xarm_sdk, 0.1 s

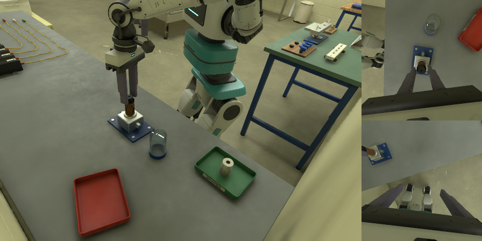R 372 -12 1103, 0 0 -100, 0 -100 0, 128. L 486 295 982, 0 0 -100, 73 69 0, 40. Base. Camera 589 918 1417, -33 -69 -64, -93 36 10
right.set_servo_cartesian([372.3, -12.4, 1103.1, -179.9, 0.0, 0.0])
right.set_gripper_position(850)
left.set_servo_cartesian([485.7, 294.6, 982.2, 180.0, -0.4, 133.3])
left.set_gripper_position(267)
base.move(0.0, 0.0, 0.0)

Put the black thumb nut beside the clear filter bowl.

right.set_servo_cartesian([372.2, -12.5, 1103.1, -179.9, 0.0, 0.0])
left.set_servo_cartesian([485.0, 294.5, 982.0, 180.0, -0.4, 127.2])
base.move(-0.2, 0.0, 0.0)
